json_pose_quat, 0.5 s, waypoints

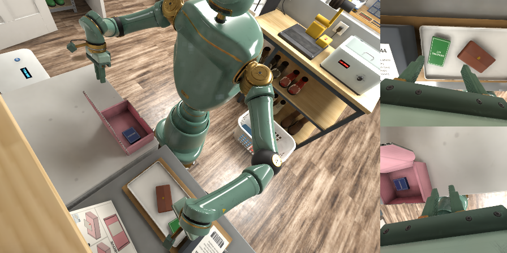R 477 -220 144, 21 24 -95, 2 -97 -24, 22. L 558 432 93, 0 -1 -100, -16 -99 1, 79. Base. Camera 672 372 785, -47 -24 -85, -72 66 22
{"right": {"position": [0.477, -0.220, 0.144], "rotation": [0.121, -0.987, 0.004, -0.105], "gripper": 0.022}, "left": {"position": [0.558, 0.432, 0.093], "rotation": [0.006, 0.997, -0.082, 0.001], "gripper": 0.079}, "base": [0.000, 0.000, 0.000]}

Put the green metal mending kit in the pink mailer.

{"right": {"position": [0.477, -0.221, 0.144]}, "left": {"position": [0.562, 0.445, 0.091], "rotation": [0.001, 0.997, -0.083, 0.000]}}
